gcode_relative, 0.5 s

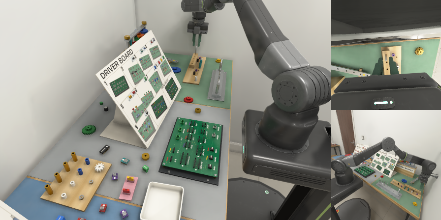R 443 -638 894, 0 -8 -100, -100 -1 0, 18. Camera 305 602 1372, 20 -76 -62, -97 -26 1

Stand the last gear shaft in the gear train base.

G91 G1 X-0.2 Y0.0 Z-26.4
